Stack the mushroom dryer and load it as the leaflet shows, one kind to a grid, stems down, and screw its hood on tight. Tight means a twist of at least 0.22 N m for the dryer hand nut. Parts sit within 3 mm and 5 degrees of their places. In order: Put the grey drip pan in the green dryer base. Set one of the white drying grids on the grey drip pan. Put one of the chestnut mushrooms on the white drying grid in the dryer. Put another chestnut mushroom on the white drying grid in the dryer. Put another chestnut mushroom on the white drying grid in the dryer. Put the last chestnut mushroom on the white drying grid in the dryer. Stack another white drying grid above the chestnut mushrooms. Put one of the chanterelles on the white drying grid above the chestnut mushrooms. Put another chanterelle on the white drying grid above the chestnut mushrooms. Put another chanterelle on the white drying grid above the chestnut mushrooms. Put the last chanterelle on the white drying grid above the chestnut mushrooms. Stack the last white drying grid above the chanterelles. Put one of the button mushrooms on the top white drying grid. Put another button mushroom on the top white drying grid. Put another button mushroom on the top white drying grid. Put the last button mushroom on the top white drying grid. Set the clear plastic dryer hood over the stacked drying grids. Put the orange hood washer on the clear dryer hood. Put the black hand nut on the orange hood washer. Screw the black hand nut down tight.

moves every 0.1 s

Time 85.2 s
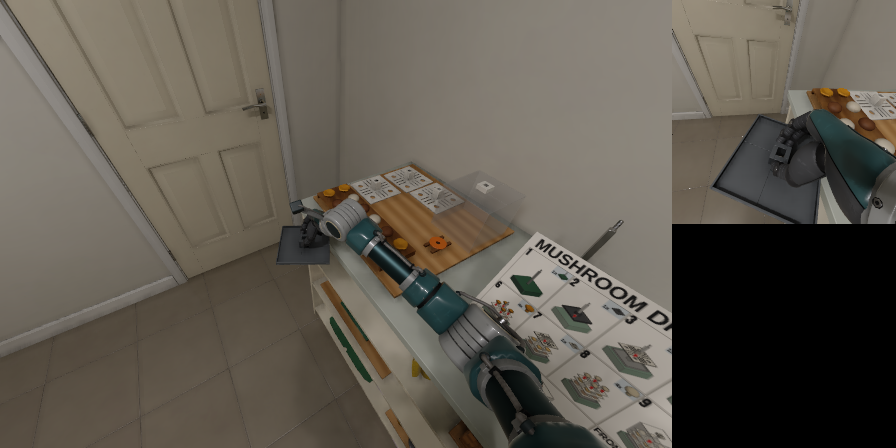C543 R473634381453588499496499600023t516529625i523567625m507566625r490543556l478542551e554609298 E502543

hold
hold
hold
hold
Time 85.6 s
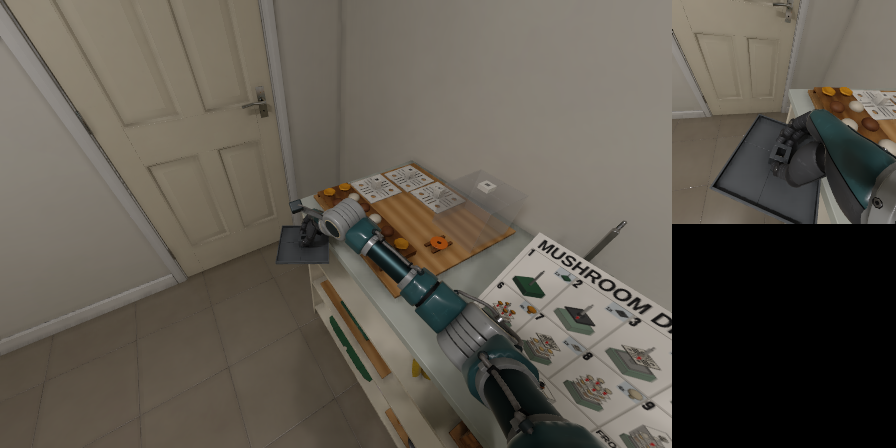C543 R473635381453588498496500600023t516529625i523567625m507566625r490543556l478542551e554609297 E502543

hold
hold
hold
hold
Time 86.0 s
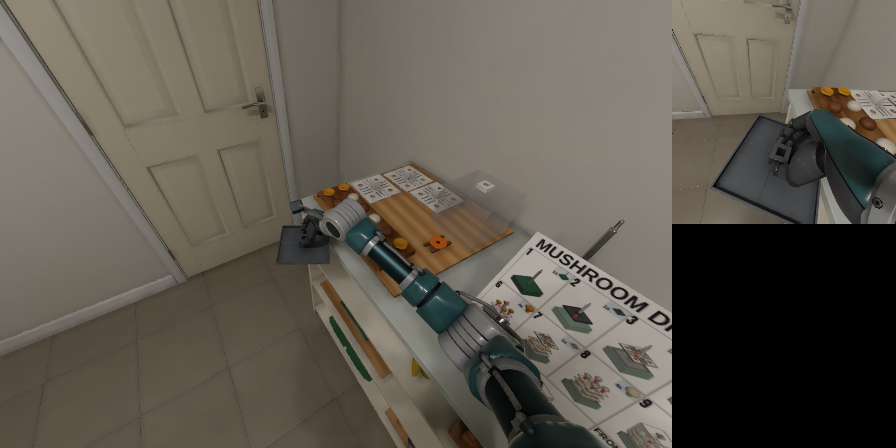C543 R474635381453588498496500600023t516529625i523567625m507566625r490543556l478542551e553609298 E502543

hold
B501500500
B506503500
B517508501
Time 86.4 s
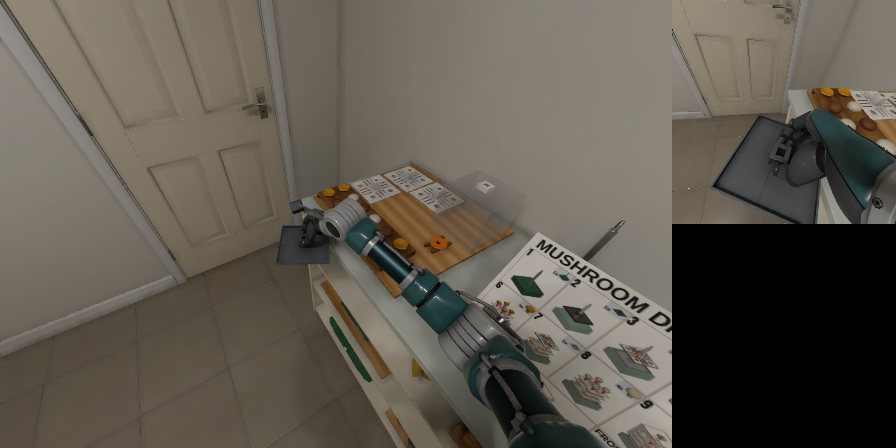C543 R473634381453588499496500600023t516529625i523567625m507566625r490543556l478542551e553609298 E502543

B529514502
B535517503
B533516503
B523511502
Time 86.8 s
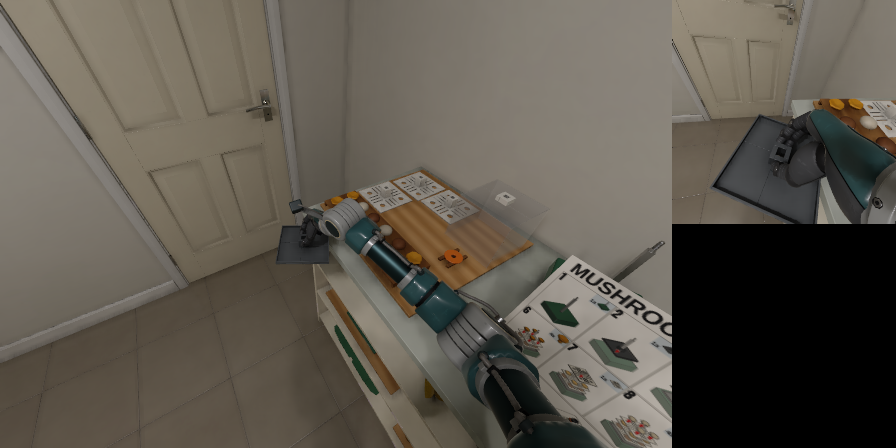C543 R473635381453588498496500600023t516529625i523567625m507566625r490543556l478542551e553609297 E502543

hold
hold
hold
Rt500519494i500492498m499491497
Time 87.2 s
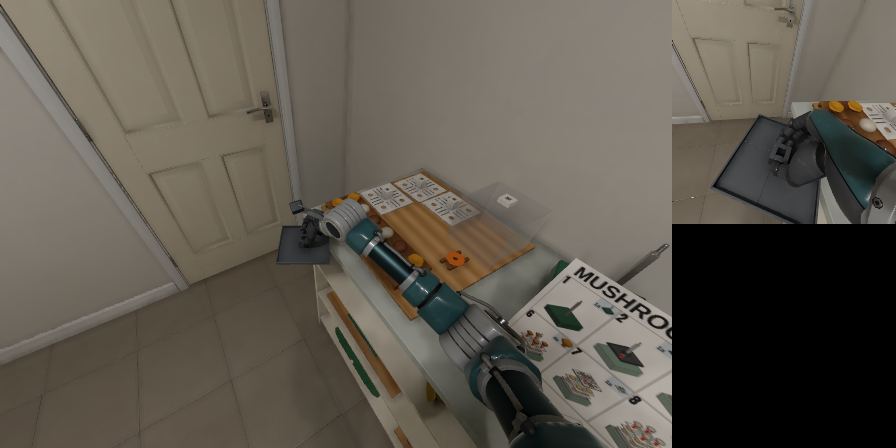C543 R474634381453588499496499600023t515529625i524567625m507566625r490543556l478542551e553609298 E502543

hold
hold
hold
hold
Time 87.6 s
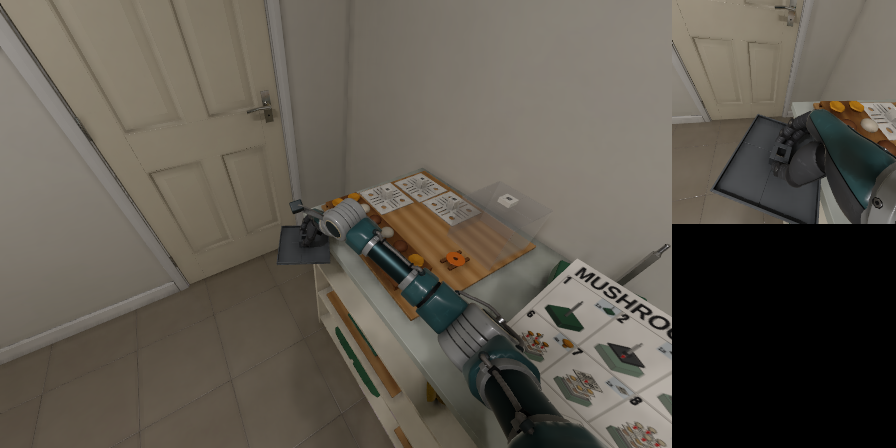C543 R473635381453588498496500600023t515529625i524567625m506567626r490543556l478542551e553609298 E502543

hold
hold
hold
B494497499
B482490498
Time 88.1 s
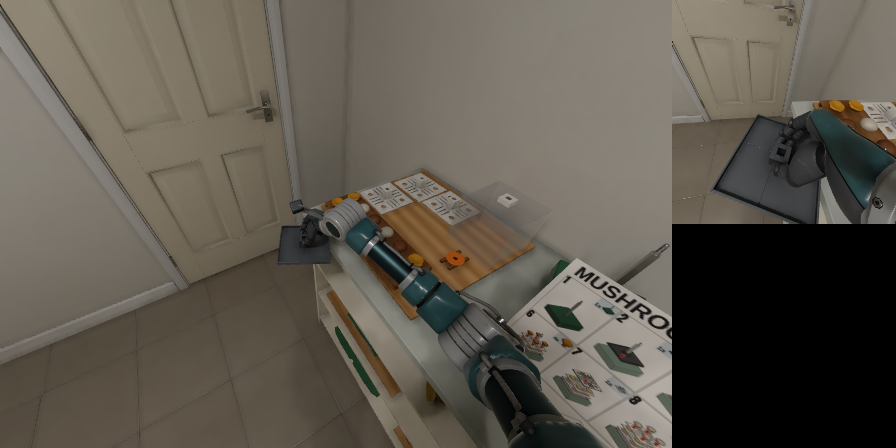C543 R474635381453588498496500600023t515529625i524567625m506567626r490543556l478542551e554609297 E502543

B469483496
B463480495
B468483496
B482491498
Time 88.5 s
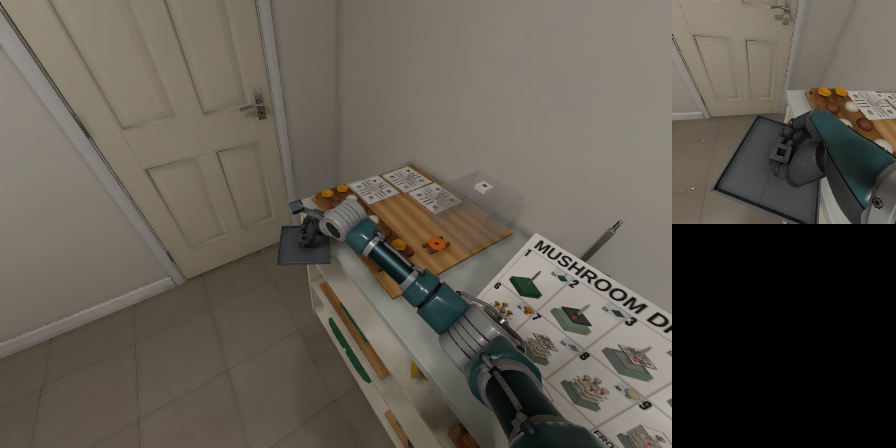C543 R473634382453588499496499600023t515529625i524567625m506567626r490543556l478542551e552609301 E502543

Rt502519494m500490496
hold
hold
hold
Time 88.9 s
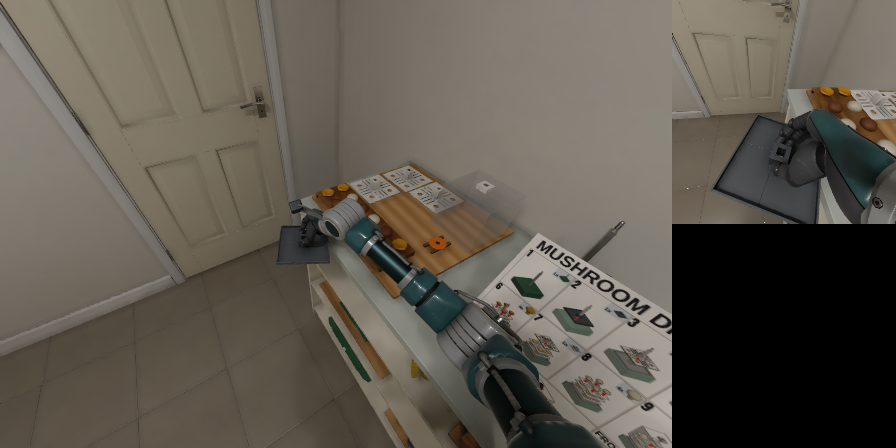C543 R473635381453588498496500600023t515529625i525567625m507567626r490543556l478542551e553609297 E502543

hold
hold
hold
hold
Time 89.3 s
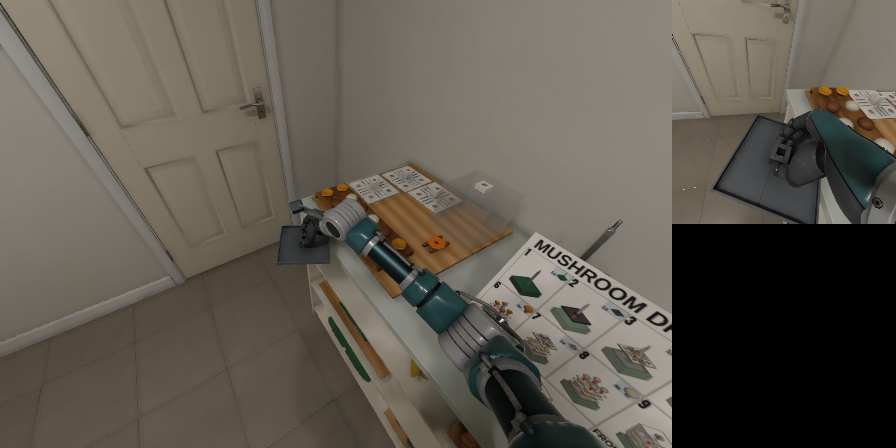C543 R474635381453588498496500600023t515529625i525567625m507567626r490543556l478542551e553609298 E502543

hold
hold
B502501500
B510505501
Rt503519494m499490496 B522511502
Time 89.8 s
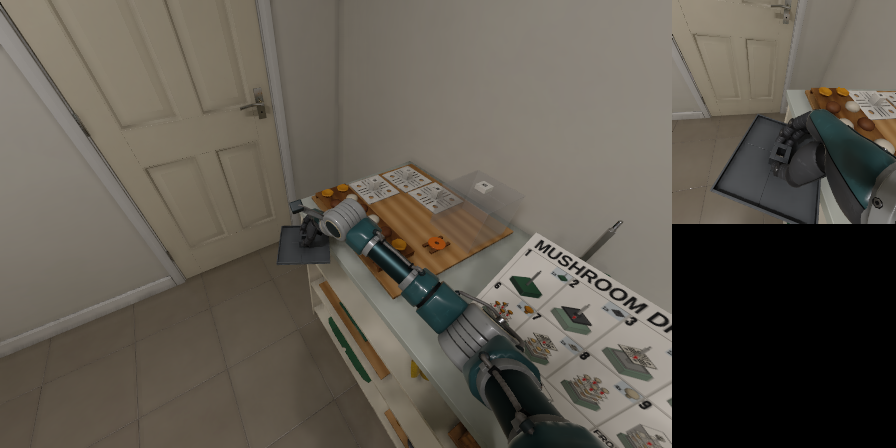C543 R473634382453588499496500600023t515529625i525566625m507567626r490543556l478542551e553609299 E502543

B532516503
B534518503
B528515503
Ri498491497 B515508501
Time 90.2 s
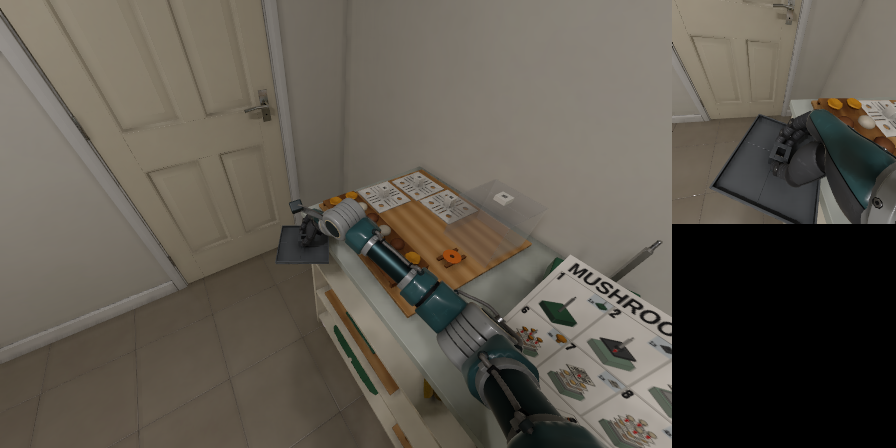C543 R473635381453588498496500600023t516529625i525567625m506566625r490543556l478542551e553609299 E502543

hold
hold
hold
hold
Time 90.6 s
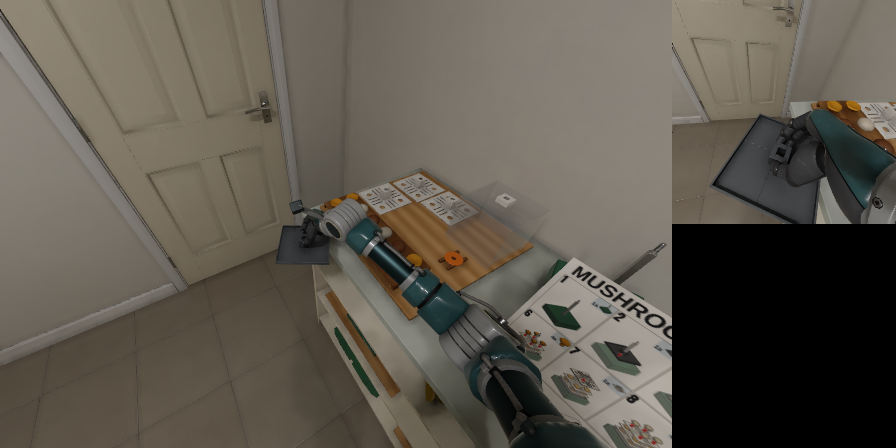C543 R474634381453588499496500600023t516529625i524567625m506566625r490543556l478542551e553609298 E502543

hold
hold
hold
hold
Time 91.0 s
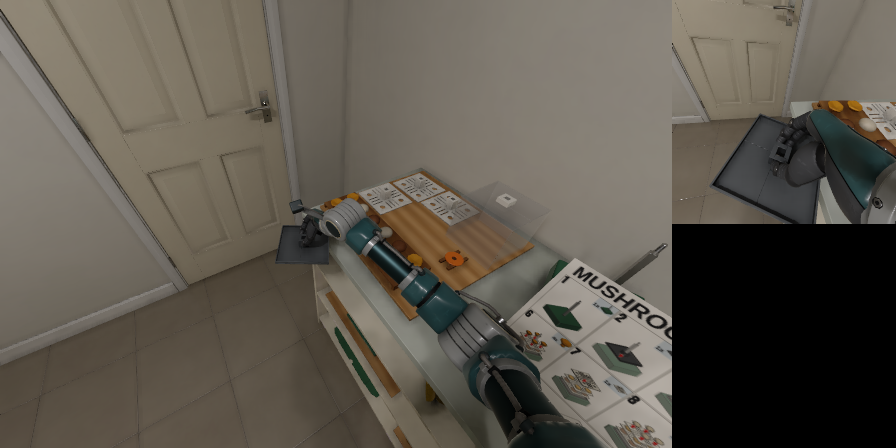C543 R473635381453588498496500600023t516529625i524567625m506566625r490543556l478542551e553609298 E502543

hold
hold
B497499500
Rt501519494 B488494500
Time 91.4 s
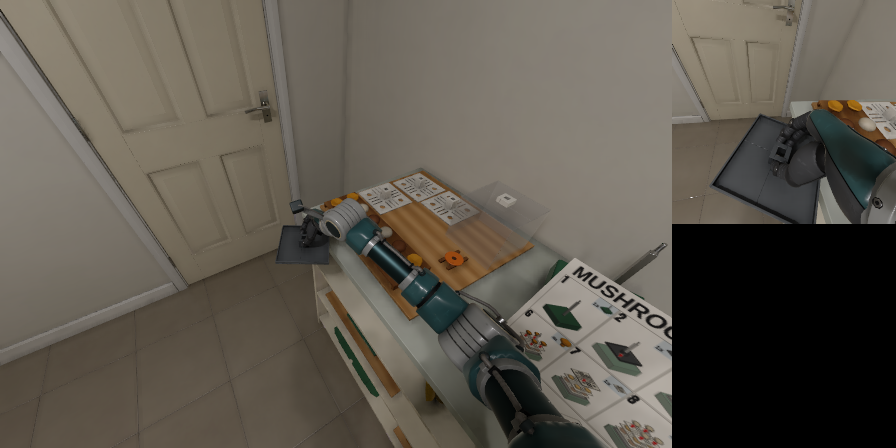C543 R474635381453588498496500600023t516529625i524567625m506566625r490543556l478542551e554609298 E502543

B475486499
B466481499
B466481499
B476487500
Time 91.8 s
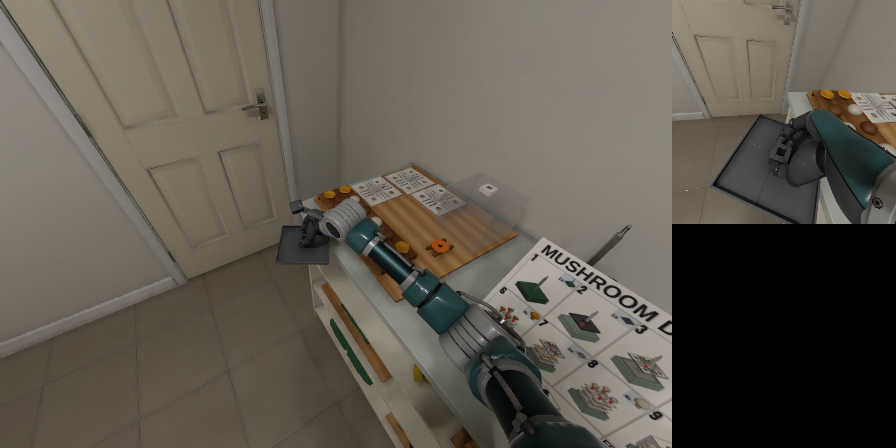C543 R473634381453588499496499600023t516529625i524567625m506566625r490543556l478542551e552609300 E502543

hold
hold
hold
hold
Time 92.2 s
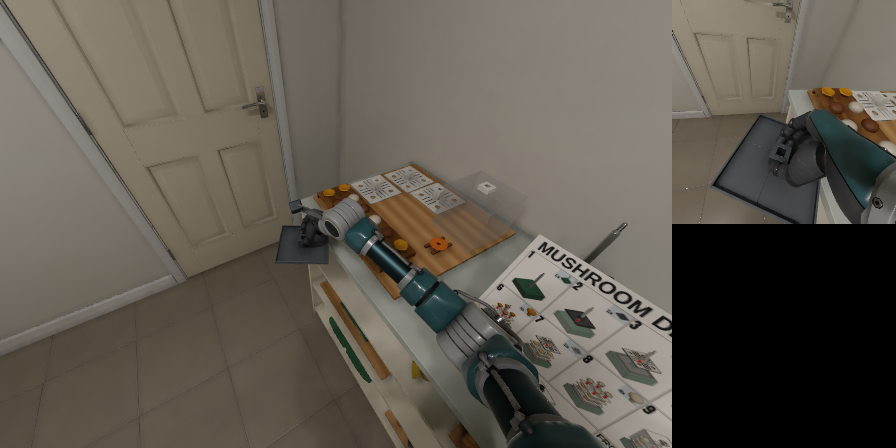C543 R473635381453588498496500600023t516529625i524567625m506566625r490543556l478542551e553609297 E502543

hold
hold
Rt500519494m500491497
hold
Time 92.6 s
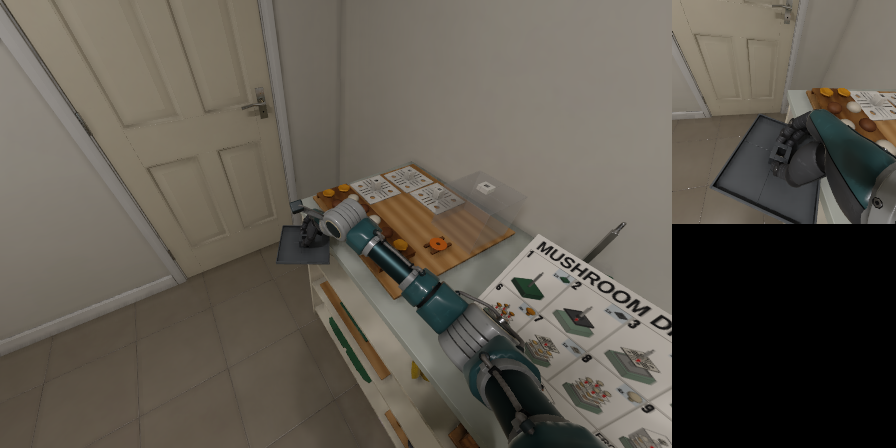C543 R474634381453588498496500600023t515529625i524567625m506566625r490543556l478542551e553609298 E502543

hold
hold
hold
B506502508
B516507523
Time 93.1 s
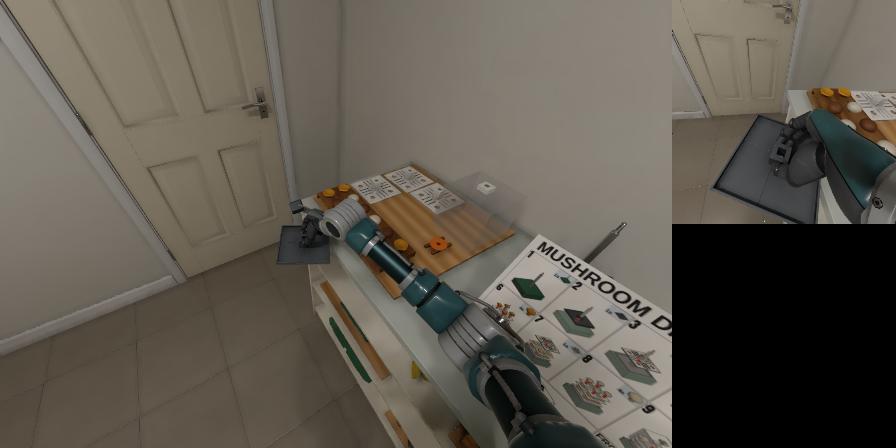C543 R473634381453588499496500600023t515529625i524567625m506567626r490543556l478542551e553609298 E502543

B528513541
B538518555
B543521562
B543521563
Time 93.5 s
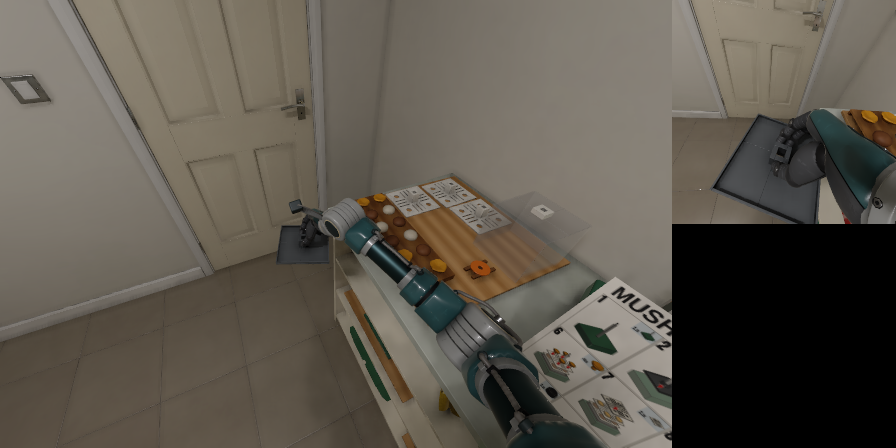C543 R473635382453588498496500600023t515529625i524567625m506567626r490543556l478542551e550609303 E502543

B539518557
B531514545
B519509528
B508503513
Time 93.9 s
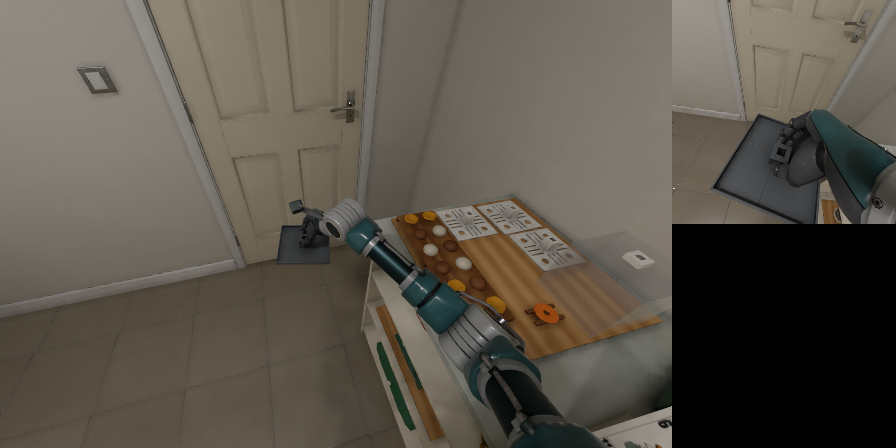C543 R474635380454589498496500600023t515529625i524567625m506567626r490543556l478542551e554609296 E502543

B507498511
B516495522
B530494538
Rt502519494m499490496 B541493551
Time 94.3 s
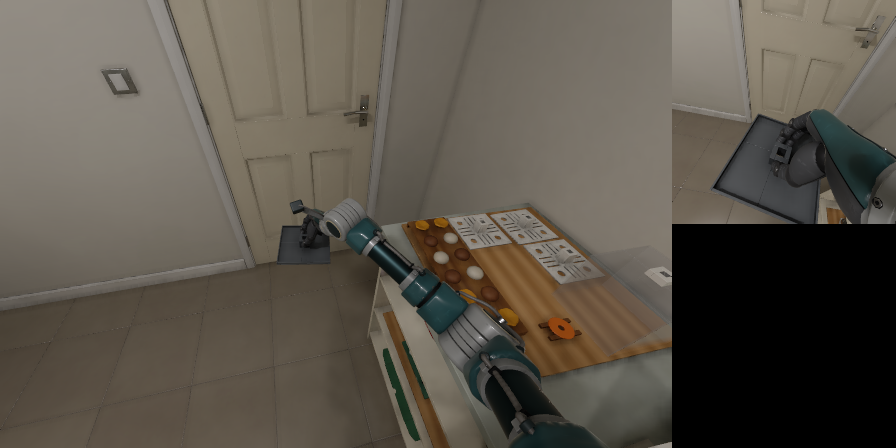C543 R474634382453588499496499600023t515529625i524567625m506567626r490543556l478542551e553609300 E502543

B546493557
B547493559
B543493555
B536494547
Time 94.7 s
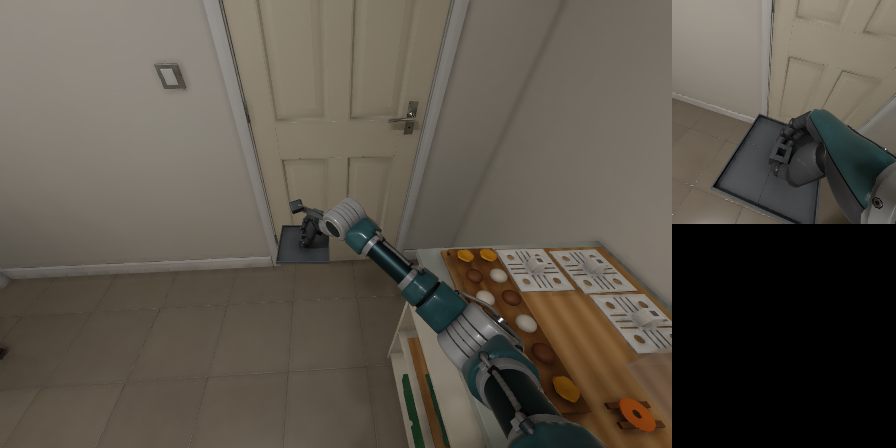C543 R473635381453588498496500600023t515529625i524567625m505566625r490543556l478542551e552609301 E502543

B526496534
B515498519
hold
hold
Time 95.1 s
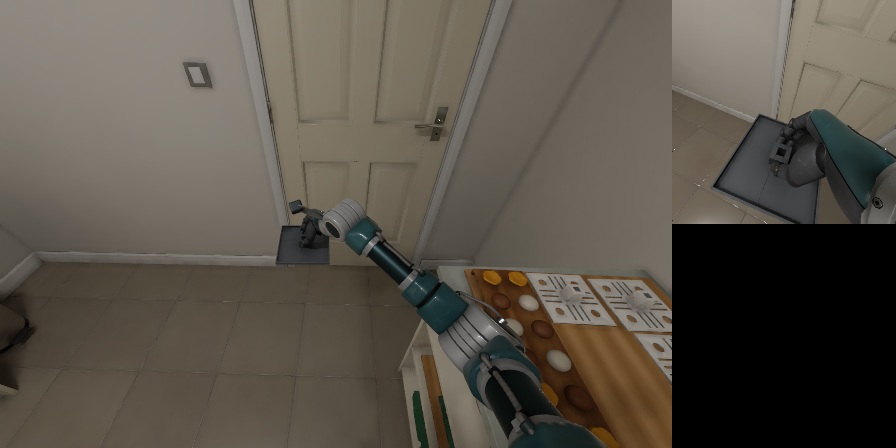C543 R473635380453588498496500600023t515529625i524567625m505566625r490543556l478542551e554609297 E502543

hold
hold
hold
hold
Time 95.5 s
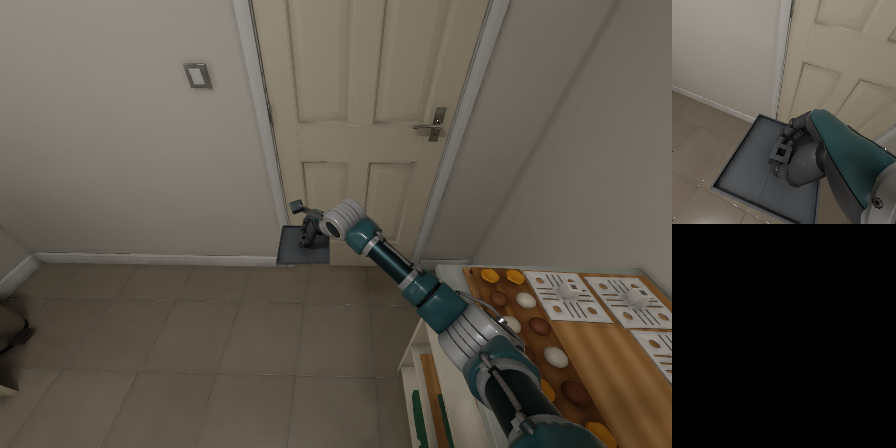C543 R474635381453588498496500600023t515529625i524567625m505566625r490543556l478542551e553609298 E502543

hold
hold
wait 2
E493500
E473501
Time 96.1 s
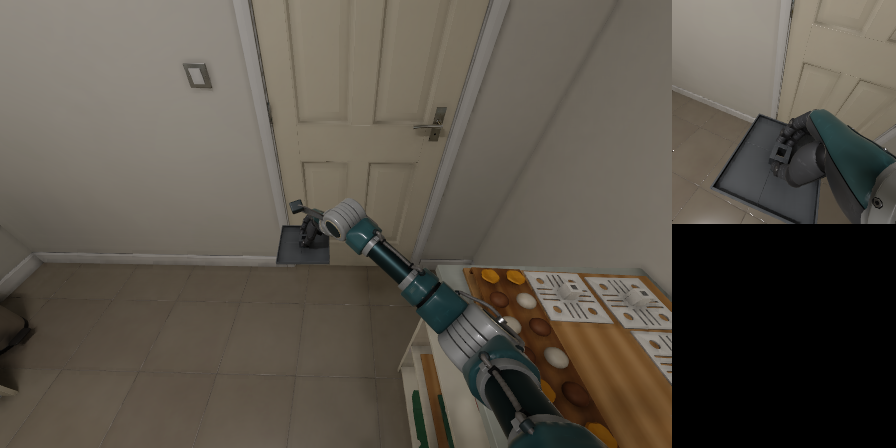C543 R473635381453588498496500600023t515529625i524567625m505566625r490543556l478542551e553609298 E502543

E442502
E408503
E378503
E356504
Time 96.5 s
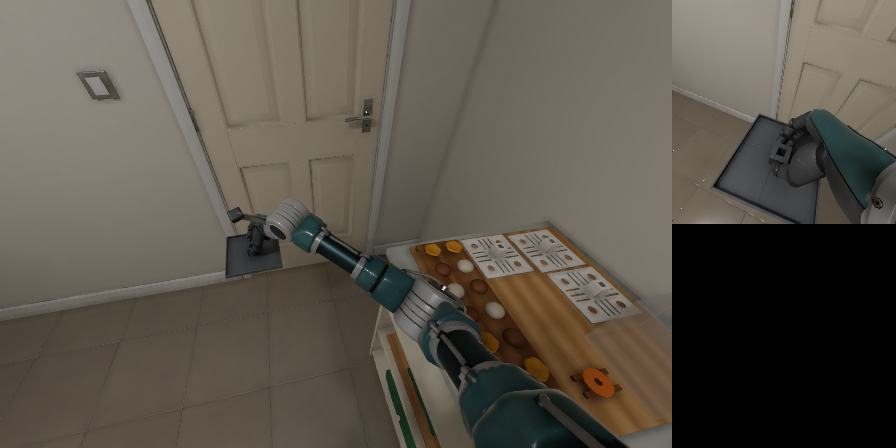C544 R430634368456588484466500594023t515529625i524567625m505566625r490543556l478542551e531609312 E485544

E345504
E346505
E360504
E384503
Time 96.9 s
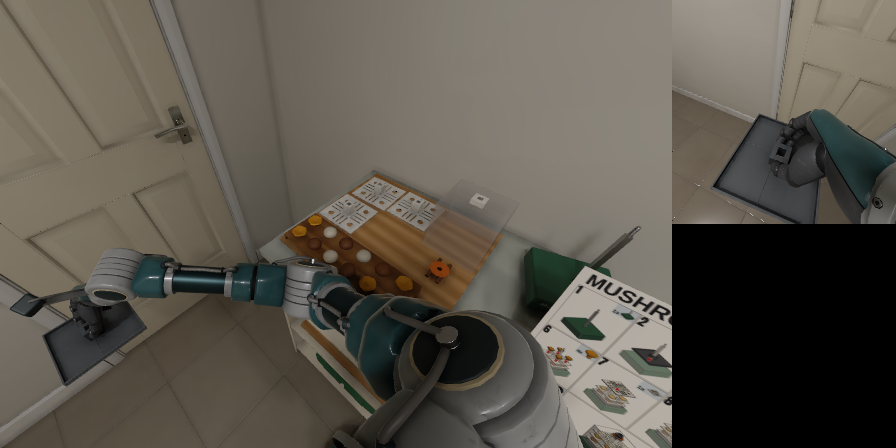C545 R363634303474588461417500556023t515529625i524567625m505566625r490543556l478542551e477608319 E449545

E417502
hold
hold
hold
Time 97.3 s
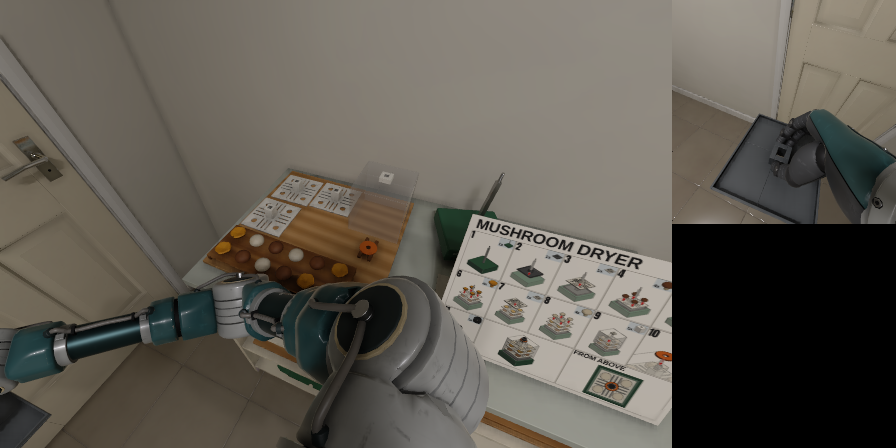C545 R349634264485588456405500531023t515529625i524567625m505566625r490543556l478542551e454608310 E432545

hold
hold
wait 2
R500499499
R498496503
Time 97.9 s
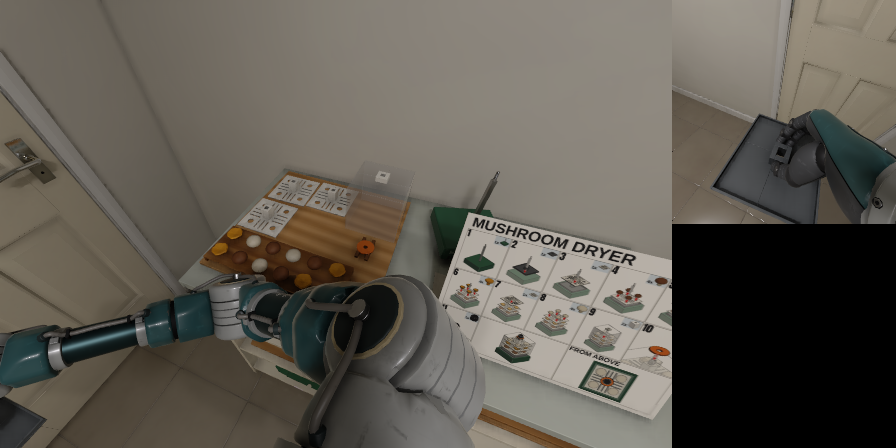C545 R348634263486588456405500530023t515529625i524567625m505566625r490543556l478542551e454608310 E432545

R495490510501501500500
R490483520501503500500e494492501
R485475530501505500500e491490500
R482468539501506500500e488486500
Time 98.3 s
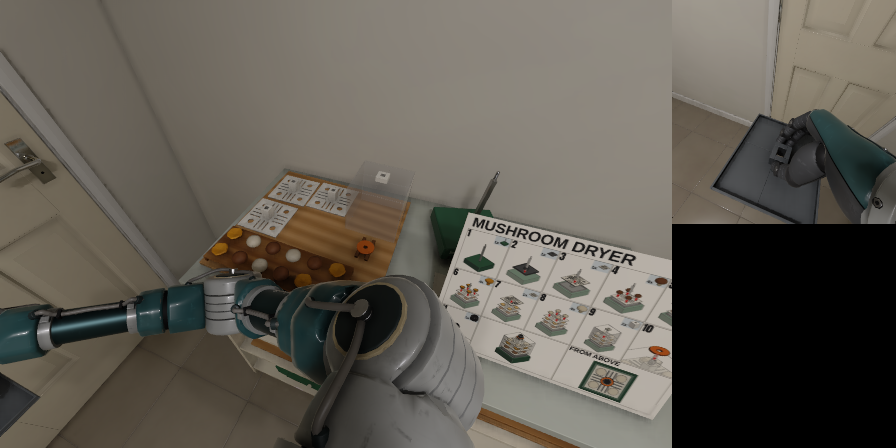C545 R343626273484589457406500535023t515529625i524567625m505566625r490543556l478542551e452605310 E432545

R480459549502507500500e485480502
R481452559502508499500e483474503
R483445569503510499500e482469504
R487439577503512500500e482465504
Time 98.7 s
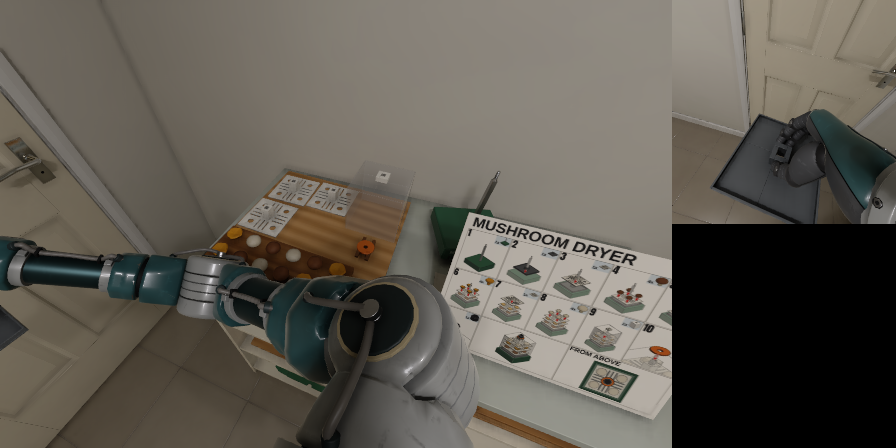C545 R336606299480590462411500546023t515529625i524567625m505566625r490543556l478542551e446595312 E432545

R493435584504513500500e482459505
R502432590504515499500e483453507
R512431596504516498500e486447509
R523432599504517498500e491445510
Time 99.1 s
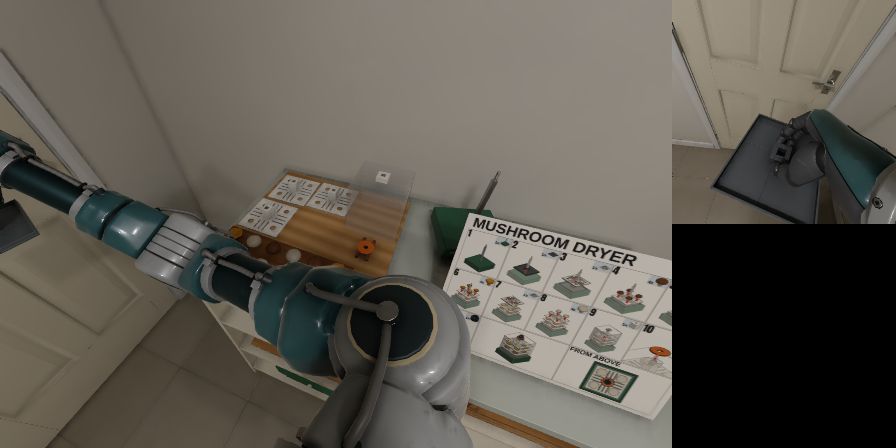C545 R337580337475592470422499563023t515529625i524567625m505566625r490543556l478542551e440578315 E432545

R534435600505517498500e496442513
R544441597505517497500e502442515
R553449593505517497500
R560460585505515497500e515455520
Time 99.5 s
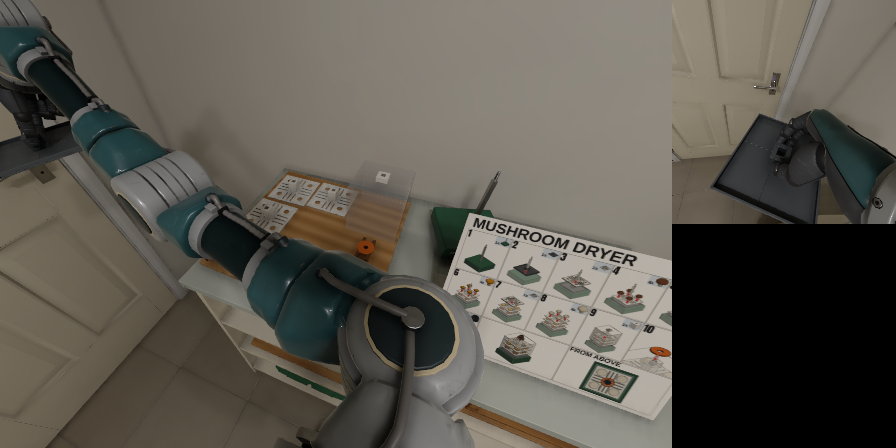C545 R354558376472594481438498578023t515529625i524567625m505566625r490543556l478542551e441556321 E432545

R564472576505513496500e516467517
R560485560504509496500e514480514
R555493548505506496500e512491514
R548501536504503496500e508499507
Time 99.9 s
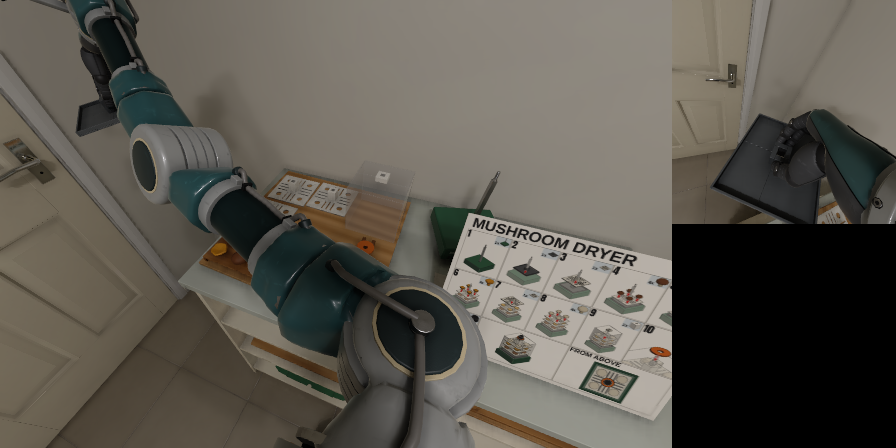C545 R377552400475596488446497584023t515529625i524567625m505566625r490543556l478542551e446547327 E432545

R541505526504500497500e503503504
R534508516503498497500e500505500
R527509509503497497500e498505499
R521508504503496497500e497503497
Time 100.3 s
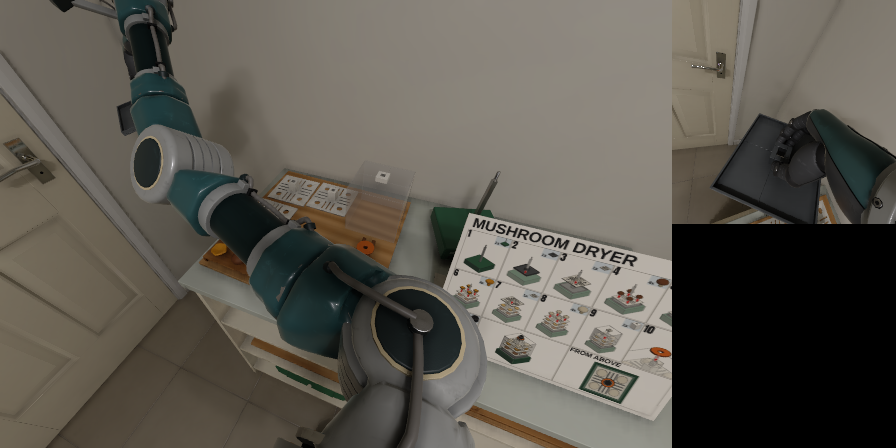C545 R390556407478597491444495582023t515529625i524567625m505566625r490543556l478542551e445549327 E432545

R516508501502496498500e497501497
R512506498502496498500e497501497
R508504497501496498500e500500498
R505502497501497499500e500498499
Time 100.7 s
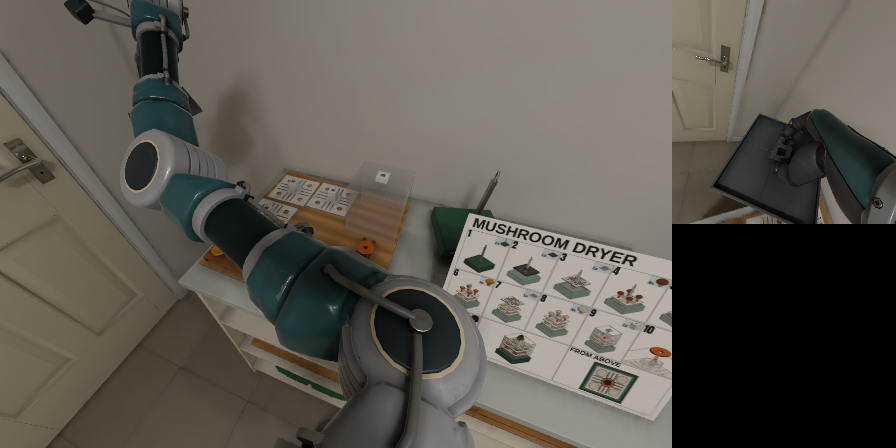C545 R394559408481598492439495579023t515529625i524567625m505566625r490543556l478542551e443550325 E432545

R503500498
hold
R502499498500500499500
hold
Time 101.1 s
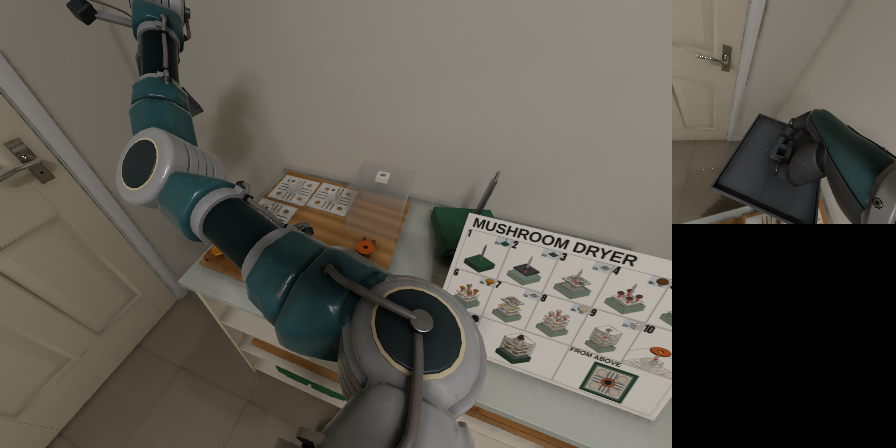C545 R394559408481598492438495578023t515529625i524567625m505566625r490543556l478542551e443550324 E432545

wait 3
R501499497
hold
Rt501520493m501491496
hold
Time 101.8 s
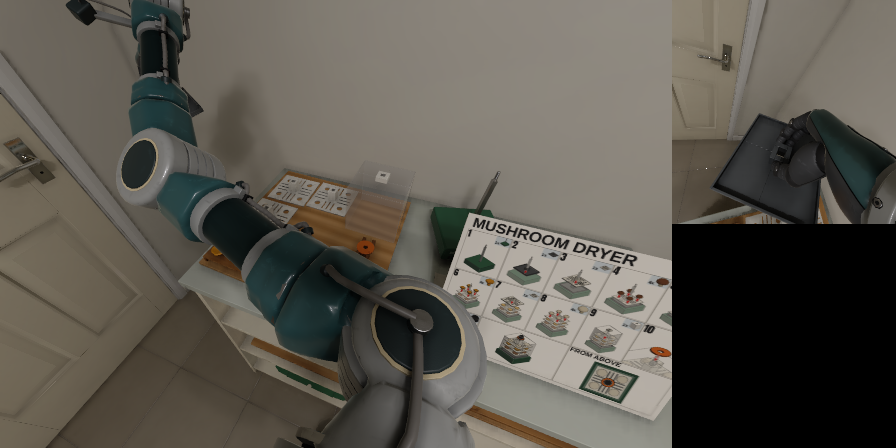C545 R394559407482598491438495578023t515529624i524567625m506567625r490543556l478542551e443550324 E432545

hold
R509499496500502501500
R518500494501505501500
R532501491501510501500
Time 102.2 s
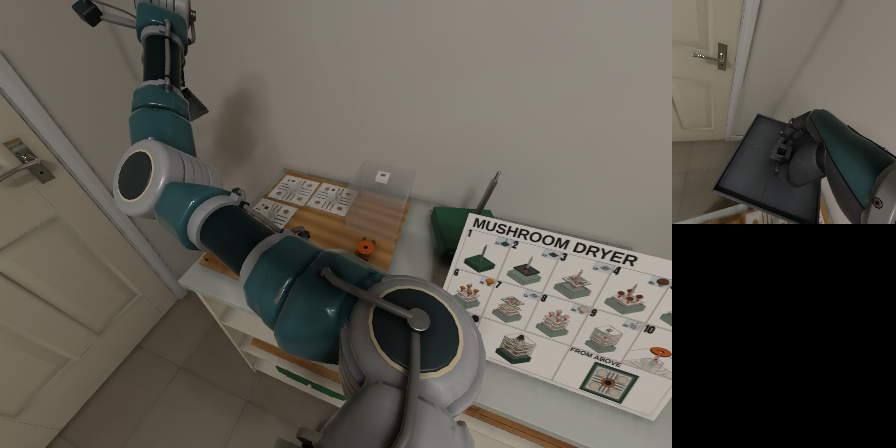C545 R399559406480598493442494581023t515529624i524567625m507567625r490543556l478542551e441553322 E432545

R544502488501514501500
R553502486500517502500
R556503485500518502500e493524486
R557503485501519502500e495522488
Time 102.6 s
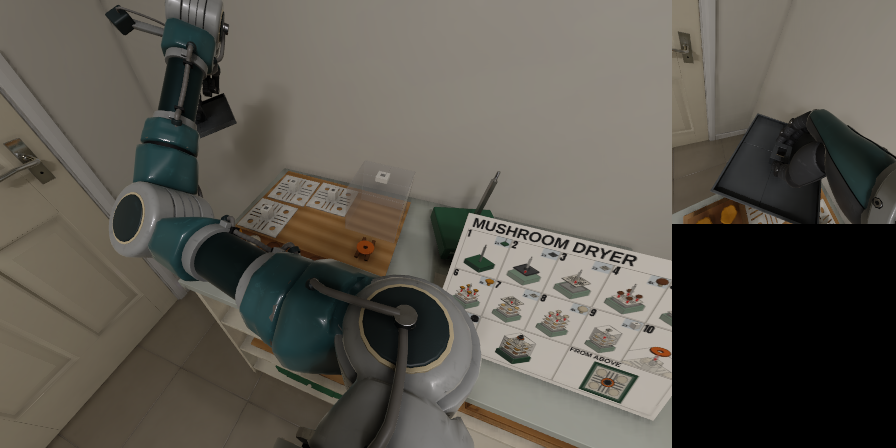C545 R419560402476597499463491592023t515529624i524567625m507567625r490543556l478542551e437563316 E432545

R558504485501519501500e498521492
R558504485500519501500e501518497
R557503486500519502500e502515499
R557503486500518502500e502513499
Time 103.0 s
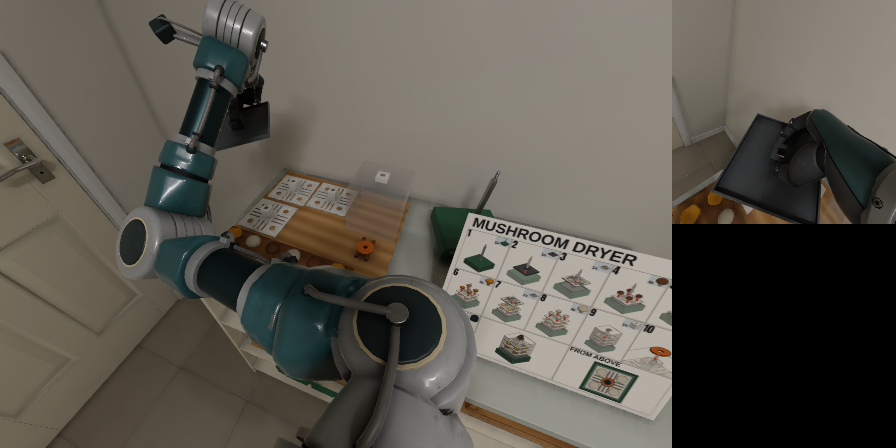C545 R442562397474596508489489599023t514529624i524567625m507567625r490543556l478542551e436571313 E432545

R557504485500518501500t503519494m499490497e504512502
R557503485500519501500
R557503486501519501500
R557503486501519502500
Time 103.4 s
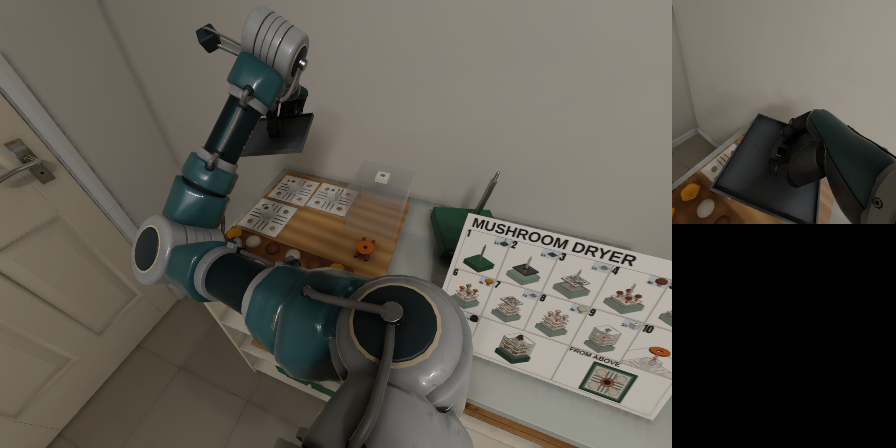C545 R462564393475596514512488599023t515529624i524567625m507567626r490543556l478542551e438576314 E432545

R557504486500519502500
R557504486500519501500
R557503486501519501500
R556503485501518502500
